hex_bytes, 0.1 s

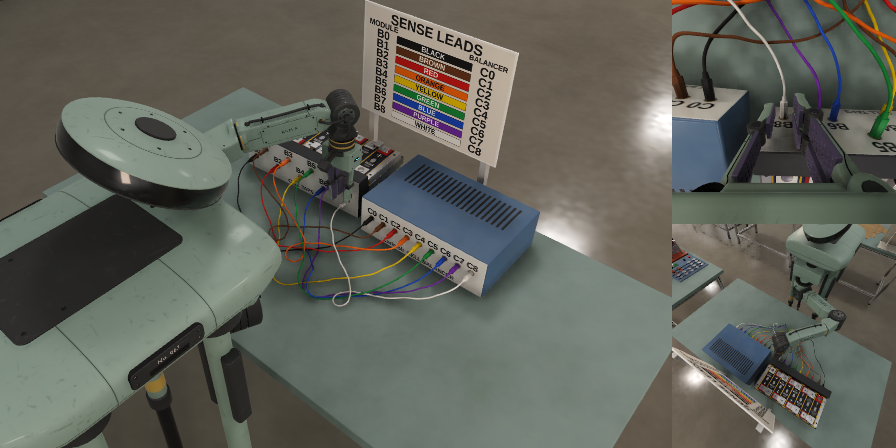R 16 1050 1298, 0 100 0, -81 0 58, 22. Base. Camera 1138, 0 67 75, 100 0 0

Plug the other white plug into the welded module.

8448036F98008008007F8800800800
